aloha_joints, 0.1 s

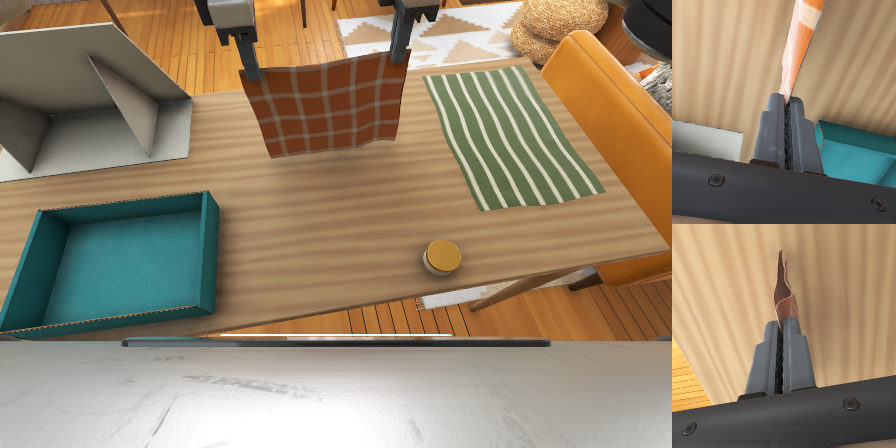R joints 88 14 -84 55 -94 93 -60, 574 -101 222, 0 0 -100, -98 -18 0, 2. L joints 86 26 -82 75 85 -95 -31, 530 133 221, 0 0 -100, -98 -18 0, 2. Torso joints 450. Base. Head 0 63. Camera 103 0 523, 45 0 -89, 0 -100 0
[1.495, 0.451, -1.427, 1.307, 1.477, -1.661, -0.544, 0.02, 1.539, 0.241, -1.474, 0.958, -1.648, 1.627, -1.042, 0.02, 0.450, 0.000, 0.000, 0.000, 0.000, 1.100]

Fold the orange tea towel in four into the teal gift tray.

[1.501, 0.455, -1.423, 1.306, 1.481, -1.671, -0.549, 0.00, 1.545, 0.232, -1.472, 0.950, -1.646, 1.634, -1.039, 0.00, 0.450, 0.000, 0.000, 0.000, 0.002, 1.099]
